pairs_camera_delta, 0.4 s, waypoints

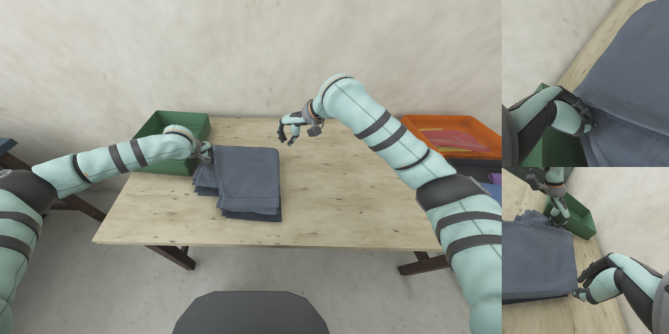R 113 -83 530, 0 64 77, -71 -54 45, 10, tips 13 28 105, 18 51 105, 4 51 105. L -159 -21 633, 0 64 77, -22 75 -63, 3, tips 13 -31 105, 18 -46 105, 4 -47 105. Base. Head 0 40. Camera 1320, 0 -64 -77

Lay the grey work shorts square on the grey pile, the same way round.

R: position x=+0 y=+0 z=+0 grip=+1 thumb thumb_x=+1 thumb_y=+0 thumb_z=-1 index index_x=+0 index_y=+0 index_z=+0 middle middle_x=+0 middle_y=+0 middle_z=+0 | L: position x=-2 y=-5 z=+6 rotation rx=+0.1 ry=+0.0 rz=+0.1 grip=+1 thumb thumb_x=-1 thumb_y=-1 thumb_z=+0 index index_x=+0 index_y=-2 index_z=+1 middle middle_x=+0 middle_y=-2 middle_z=+1 | base forward=+0 left=+0 turn_left=+0.0
